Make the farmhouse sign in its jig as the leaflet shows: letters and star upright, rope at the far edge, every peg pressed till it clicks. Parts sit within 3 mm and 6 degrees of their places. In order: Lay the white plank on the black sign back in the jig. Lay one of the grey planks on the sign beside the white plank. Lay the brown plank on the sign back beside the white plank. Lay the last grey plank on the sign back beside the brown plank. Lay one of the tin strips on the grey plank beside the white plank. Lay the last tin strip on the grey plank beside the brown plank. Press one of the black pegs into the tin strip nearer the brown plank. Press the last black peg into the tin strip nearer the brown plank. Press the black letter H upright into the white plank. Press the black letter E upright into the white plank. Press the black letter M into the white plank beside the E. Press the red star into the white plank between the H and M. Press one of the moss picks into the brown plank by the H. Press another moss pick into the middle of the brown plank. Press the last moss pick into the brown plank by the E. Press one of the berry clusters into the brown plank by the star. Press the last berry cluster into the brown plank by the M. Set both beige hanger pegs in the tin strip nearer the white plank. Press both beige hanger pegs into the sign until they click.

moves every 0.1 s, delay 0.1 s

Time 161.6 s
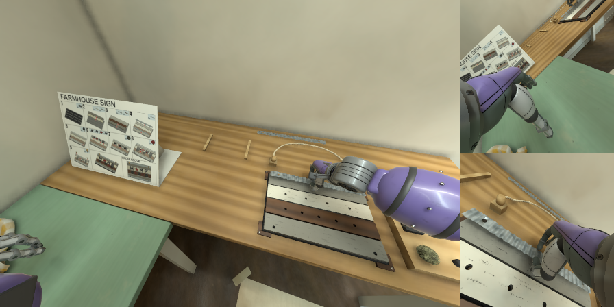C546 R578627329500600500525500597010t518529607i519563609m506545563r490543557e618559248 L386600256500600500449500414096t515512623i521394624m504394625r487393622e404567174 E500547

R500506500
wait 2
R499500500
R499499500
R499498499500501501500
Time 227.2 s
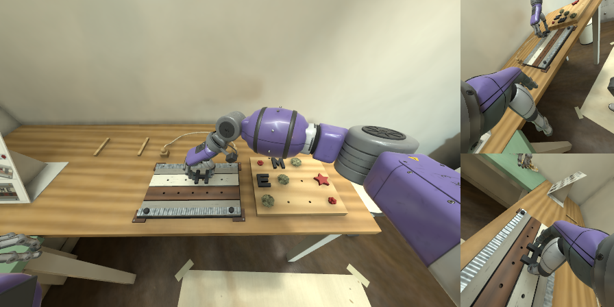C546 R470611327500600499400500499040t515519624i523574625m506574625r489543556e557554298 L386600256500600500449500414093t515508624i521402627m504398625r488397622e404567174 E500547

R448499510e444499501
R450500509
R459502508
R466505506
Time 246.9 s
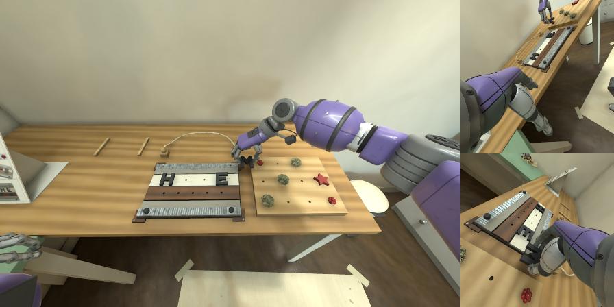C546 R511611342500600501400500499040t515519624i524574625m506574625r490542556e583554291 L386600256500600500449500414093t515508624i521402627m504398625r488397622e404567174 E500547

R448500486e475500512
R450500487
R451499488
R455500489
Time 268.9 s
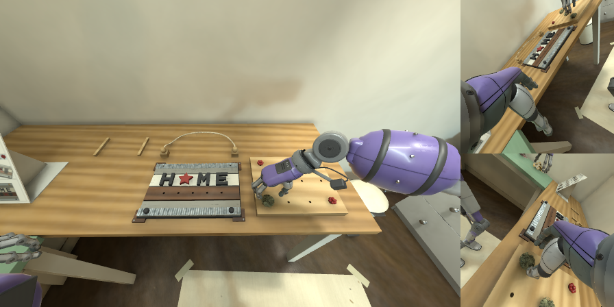C546 R533613309500600500400500499054t515513624i523581625m506582625r490541566e612549266 L386600256500600500449500414093t515508624i521402627m504398625r488397622e404567174 E500547

R499520500e496506503
R499517500e497504503
R500512500
R500511500
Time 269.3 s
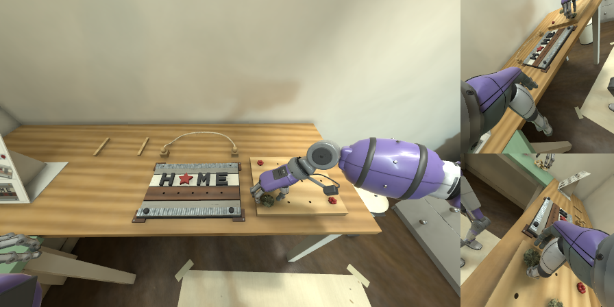C546 R532621309500600499400500500054t515513624i523581625m506582625r490541566e611551267 L386599256500600500449500414093t515508624i521402627m504398625r488397622e404567174 E500547

R500506501
hold
R500500500
Rt500503500i500497500m500497500
Rt500505500i500495500m500495500
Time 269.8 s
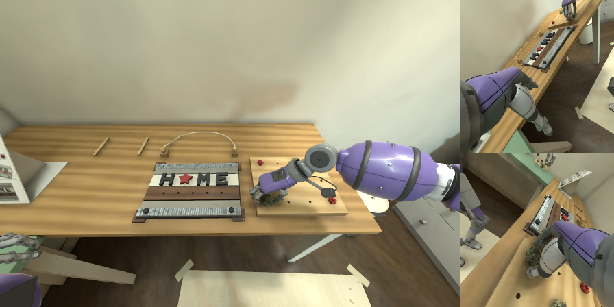C546 R532622309500600499400500499054t515513624i523581625m506582625r490541566e610552268 L386599256500600500449500414093t515508624i521402627m504398625r488397622e404567174 E500547

Rt500505500i500495500m500495500
Rt500505500i500495500m500495500
Rt500504500i500495500m500495500
Rt500504500i500495500m500495500
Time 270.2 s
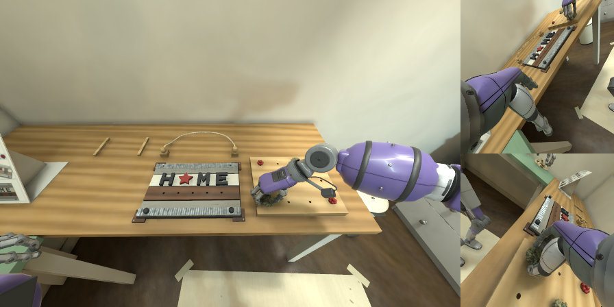C546 R532622309500600499400500500041t515518625i523574625m506575625r490541566e610552267 L386599256500600500449500414093t515508624i521402627m504398625r488397622e404567174 E500547

Rt500504500i500495500m500495500
Rt500499500i500499500m500495500
Rt500504499i500498499m500499499
Rt501512498i499495499m500496499r500500498
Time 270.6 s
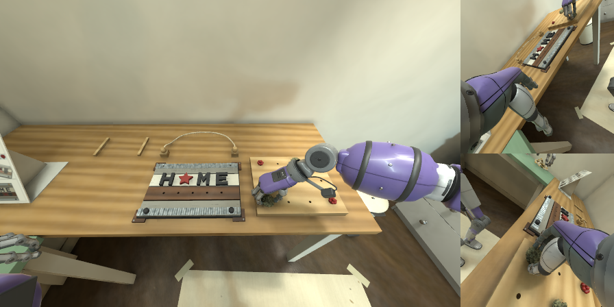C546 R532622309500600499400500500038t515518625i524572626m506570626r490541566e610552268 L386599256500600500449500414093t515508624i521402627m504398625r488397622e404567174 E500547

Rt501520495i499491498m500494497r500500497
Rt502521495i499489498m500492497r500500497
Ri499488497m500491497r500500497
Rr500500497
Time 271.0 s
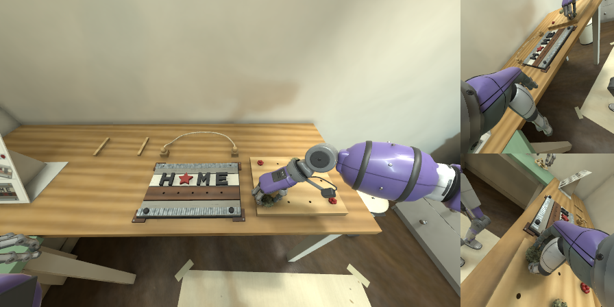C546 R533622309500600499400500500034t515522624i524572625m506570625r490541563e610552267 L386599256500600500449500414093t515508624i521402627m504398625r488397622e404567174 E500547

Rr500500497
R500499500r500500497
R500494500
R500488500t502520495r500501497
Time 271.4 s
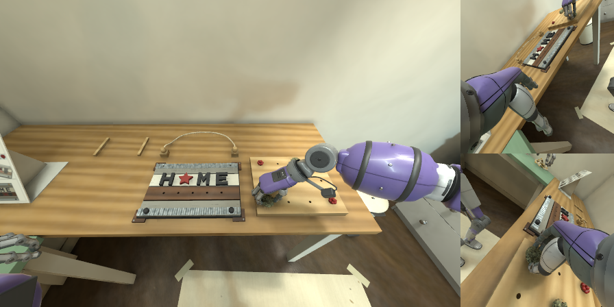C546 R532622309500600499400500500034t515522624i524571625m506570625r490541559e611552267 L386599256500600500449500414093t515508624i521402627m504398625r488397622e404567174 E500547

R499484500
R497483500
R490481501r500501499
R481481502
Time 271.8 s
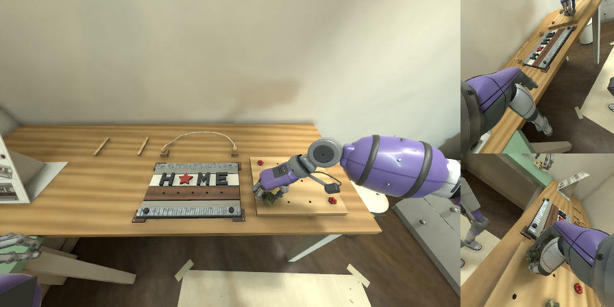C546 R532615309500600500400500500034t515522624i524571625m506570625r490542557e611549268 L386599256500600500449500414093t515508624i521402627m504398625r488397622e404567174 E500547

R467487503
R457494505e475502528
R450499506e469503531
R447499506e464505531
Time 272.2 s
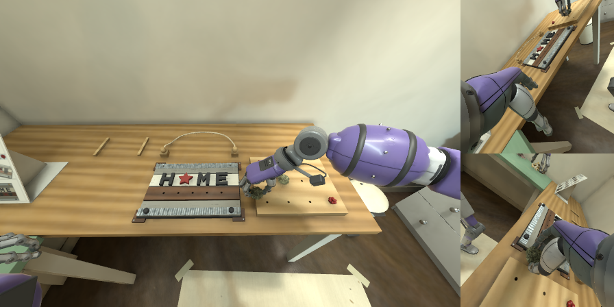C546 R517610311500600499400500500034t515522624i524571625m506570625r490542556e601550279 L386599256500600500449500414093t515508624i521402627m504398625r488397622e404567174 E500547

R445500505e460506530
R445500505e457505528
R446500505
R446500505
